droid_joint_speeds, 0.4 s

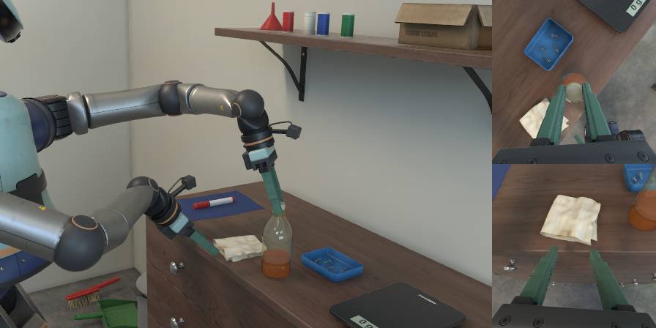R joints 69 -7 -92 86 -148 59 65, 427 234 40, 47 55 -69, 67 -73 -11, 50. L joints 99 36 -92 79 -96 79 41, 593 205 160, 33 -3 -94, -4 -100 1, 25. Torso joints 306. Camera 727 -935 581, -17 95 -28, 98 19 3

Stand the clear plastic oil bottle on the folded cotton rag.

[0.00, 0.00, 0.00, 0.00, 0.00, 0.00, 0.00, 0.38, 0.15, 0.02, 0.08, -0.02, 0.09, 0.18, -0.06, 0.88, 0.000]
